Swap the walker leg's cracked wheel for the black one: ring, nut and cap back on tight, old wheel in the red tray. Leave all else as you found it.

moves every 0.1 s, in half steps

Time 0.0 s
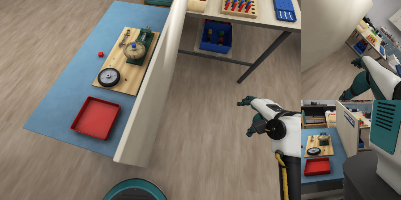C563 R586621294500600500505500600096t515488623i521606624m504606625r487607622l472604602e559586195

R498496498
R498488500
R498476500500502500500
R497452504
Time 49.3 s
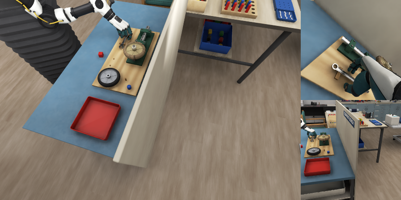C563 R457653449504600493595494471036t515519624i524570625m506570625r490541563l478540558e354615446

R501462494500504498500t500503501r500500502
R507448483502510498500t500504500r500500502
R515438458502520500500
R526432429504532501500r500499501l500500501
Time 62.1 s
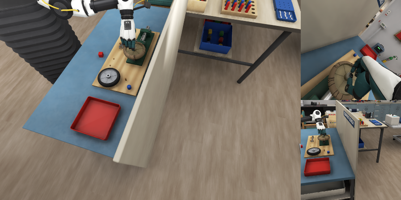C563 R475634402501600500496500400007t518531606i518563608m507543574r490540566l479539559e394592429

R495494503500560502500
R495494503500538500500
hold
R496496501500502500500
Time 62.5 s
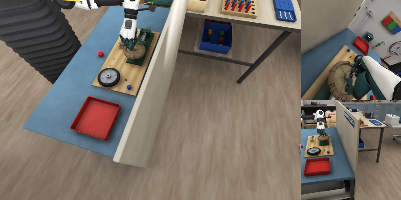C563 R475634402501600500473500404007t518531606i518563608m507543574r490540566l479539559e401581432

hold
hold
R498496502500498500500t500505500i501494499
R498496502500496500500
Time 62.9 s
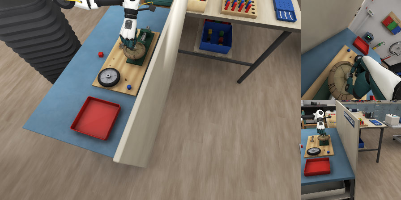C563 R475634402500600500474500403003t518533606i518560608m507543574r490540566l479539559e401581432

R498496502500494500500i500495500
R498496502500490500500t500498500i499500500
R498496500500470500500t500502498i501495497m500500499r500500499l500500499
R496498499500446500500t501507495i502490494m500500497r500500497l501500497
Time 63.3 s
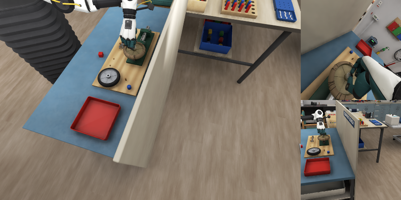C563 R476634402500600500490500401002t518534606i518559607m507543574r490540565l479539559e398585431

R496498499500434500500t501511494i502488493
R498498500500422500500i502489494m500500497r500500497l501501497
R498498500500404500500t501513494i502488494m500500497r500500497
R498498498500390500500m500500497l500500498
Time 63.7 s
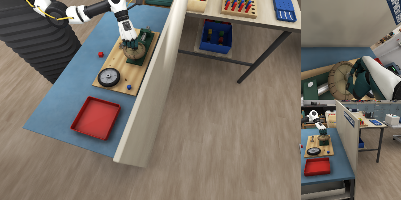C563 R476634402500600500551500414001t517534606i518558608m507543570r490540561l479540555e386600423

R500498498500380500500m500500497r500500497l500500498
R500498498500380498500m500500497l500500498
R500500500500384498500m500500497r500501497l500501498
R500500500500388500500
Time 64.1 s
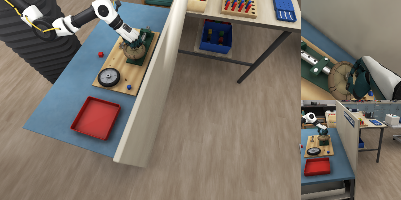C563 R476633401500600499599500483001t517534606i518558608m507543566r490541558l479540553e375605405

R500500500500394500500m500500497l500501498
R500498500502400500500m500501498r500501499
R500498502502406500500
R500500502502410500500
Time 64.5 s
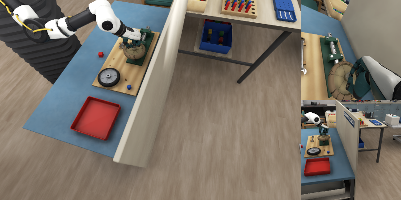C563 R477633402500600499585500553002t517534606i518558608m507544563r490542557l478541551e377597391

R500500502502414500500m500501499r499501499l500501500
R500500502502426500500
R500500500500436502500
R500500500500442502500
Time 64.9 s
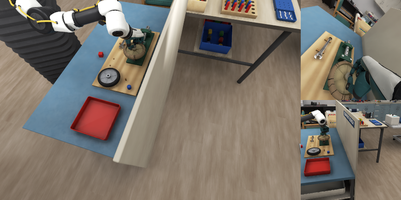C563 R477633402500600499547501589002t518534606i518558608m507545563r490542556l478542551e389588394

R500500502500446502500
R498498502502464500500
R498498502
hold
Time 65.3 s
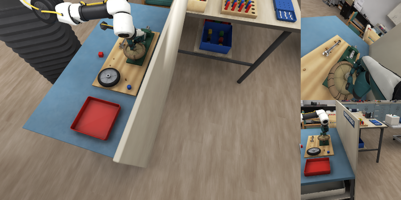C563 R477633402501600500527500596002t518534606i518558608m507545563r490542556l478542551e397579399

R498498502500500502500
hold
hold
R498498502500506500500t501510495i502490495
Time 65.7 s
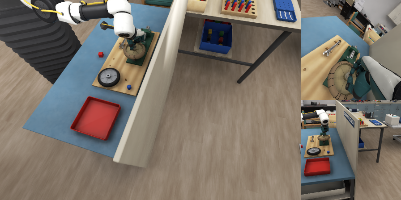C563 R477633402500600500526500596002t518534606i518558608m507545563r490542556l478542551e398578400

R498498502500514500500t500504498i500496498
R498500500500534500500t500499500i500501500
R496500497500554502500t500497501i499503500
R494498499502564502500t500496500i500504500
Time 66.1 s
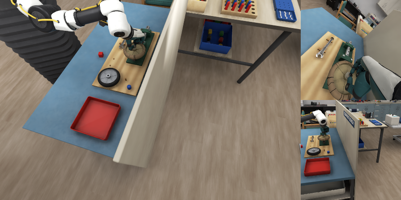C563 R477634402500600499552501585005t518532606i518560608m507545563r490542556l478542551e390586395

R496496501502570500500
R496496501500578500500t500500499i500502500m500500501r500500501l500500501
R494496501500586500500t500501500m500499505r500500503l501498503
R496498501500592498500t499501501m500499506r500499503l501497504
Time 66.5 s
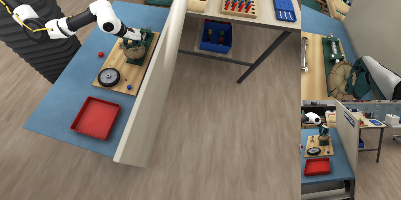C563 R476634401499600500591501542007t518531606i518562608m507544566r490542558l478541553e378596391

R496498501500594498500t499500501m500500506r500498506l500499504
R496498501500598500500m500500506l500500503
R496498501500604500500m500499505r500499505l500500503
R498498502498612500500r500500502
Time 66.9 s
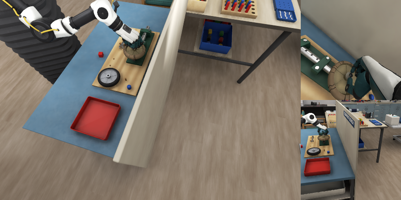C563 R476634401500600501595500470007t518531606i518563608m507543573r490540564l478540558e374605402

R495498503498618502500r500500502
R495496503498620502500l501500501
R497496504498618502500l501500501
R497496506498616502500
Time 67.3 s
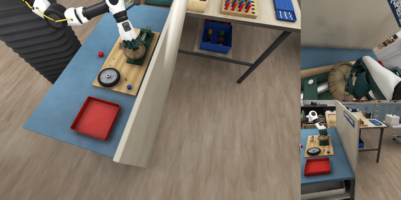C563 R476634401501600501539500408007t518531606i518563608m507543574r490540566l479539559e384601422

R495496505498596502500
R495494505500578502500
R495496503500568502500
R495494503500558502500
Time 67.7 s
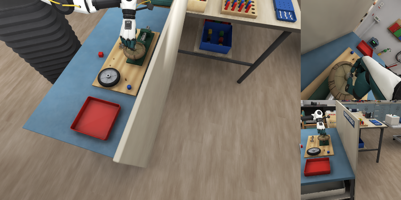C563 R476634402500600500482500402007t518531607i518563608m507543574r490540566l479540559e397587430

R495494503500532502500
R496494501500510500500
hold
R496496501500500500500
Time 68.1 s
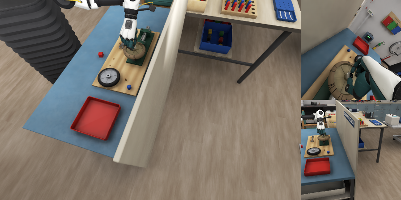C563 R475634402500600500473500404007t518531607i518563608m507543574r490540566l479540559e401581432

hold
hold
R498496502500498500500t500505500i500495500
R496496501500496500500
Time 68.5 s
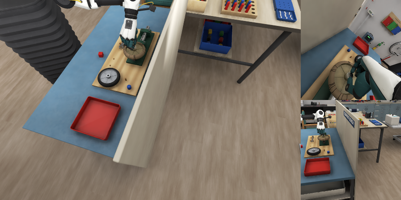C563 R476634402500600500474500403003t517533607i518560608m507543574r490540566l479540559e401581432

R496496499500496500500i501495500
R496496499500490500500t500498499i500499499
R498496500500468500500t500503497i501495497m500500499r500500499
R498496500500446500500t501509494i502491494m500500497r500500497l500500497
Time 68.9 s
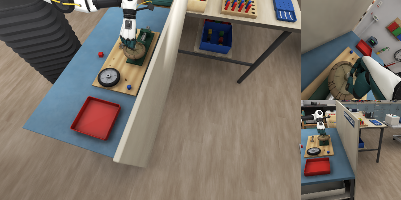C563 R475634402500600500490500400002t517534606i518559608m507543573r490540565l479540559e398585431

R496496499500434498500t501512494i502488493
R498494500500420498500m500500497r500500497
R498496500500404500500t502512494i503488494m500500497r500500497l501501498
R498496498500390500500m500500497l501501498
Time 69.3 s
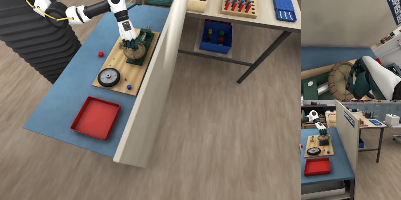C563 R475634401500600500551500414001t517535606i521558608m507543569r490540561l479540555e385600423

R500496500500384500500t502513493i502487493m500500497r500500497l501501498
R502496500500380498500t502512494m500500497r500501497l500500498
R502496502500382498500
R502496502500388500500m500500497r500501498l500500498
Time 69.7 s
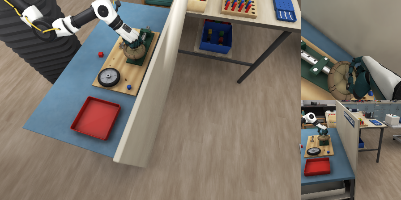C563 R476634401500600500599500483000t516535606i524557608m507543565r490541558l478541553e374605404

R502496502500394500500
R501498504500400500500t504512493i497488492m500501498r500501498l500501499
R499498504502406500500
R500498502502410500500
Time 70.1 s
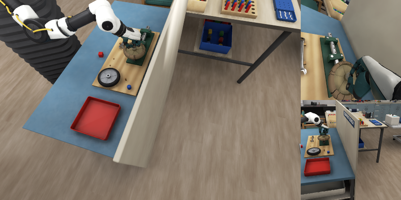C563 R477633402500600499585500553002t518534606i518558608m507544563r490542556l478541551e377597392

R500498502502414500500i503488493m500501500r500502499
R500498502500426500500
R497498504500436500500
R495498503500442500500t503513494i497487492l500500499
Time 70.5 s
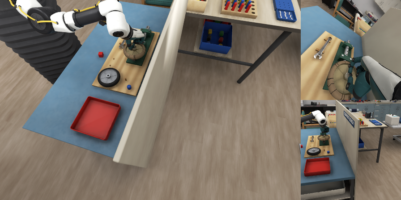C563 R477634402500600500547500589001t518535606i525557608m507545563r490543556l478542551e389587394

R495496503500446500500
R498496502500464500500
R498498502i502488492
hold
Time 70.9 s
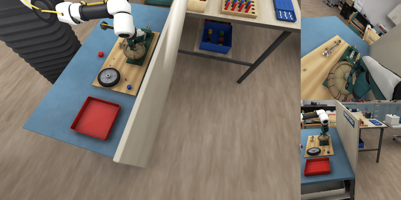C563 R477633402500600500526500596002t519534606i518558608m507545563r490543556l478541550e398579399

hold
R496498501498504500500t501507497i501493497
R496498501498512500500t500501500i500499500
R496498499500534500500t500498500i500502500
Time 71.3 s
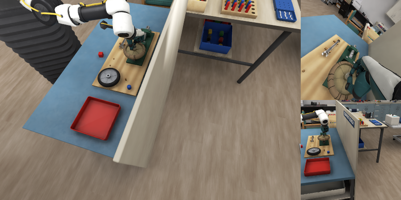C563 R477633402500600500532500595003t519534606i518558608m507545563r490543556l478541550e396580399

R496498497500554500500t500496501i499504500
R496498497500564500500t500496502i499504500
R496496499500570500500t500498500
R496496501500580498500t500500499i500502500m500499505r500499502l500500503
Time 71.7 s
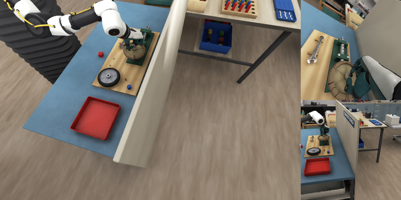C563 R477634401499600500573501568008t519530607i518562609m507545563r490543556l478541551e384591392

R496496501500586498500t499501499i500501499m500498507r500498506l500499503
R496496501500590500500m500498507r500498504l501498506
R496496501500592500500m499500506r500498506l501499503
R495496503498598498500r500499505l501498503
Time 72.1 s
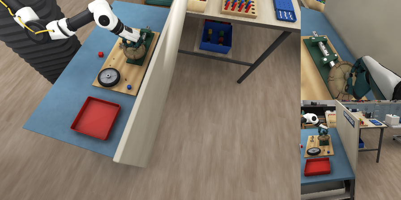C563 R476634401500600501600500508007t518531606i518563608m506543572r490540563l478540556e374601394

R496496501498604500500l501499503
R496496501500612500500m500500501r500500502
R497498504498618500500m500500501
R497498504498620502500r500500501l500500501
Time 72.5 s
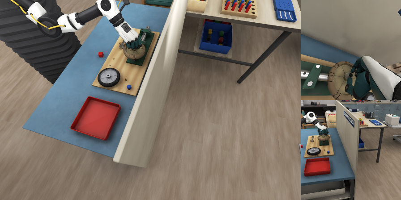C563 R476634401501600501573500432007t518531606i518563608m506543574r490540566l479539559e377605413

R497496506498618502500
R495496505498614502500
R495496505498598502500
R495494503500578502500
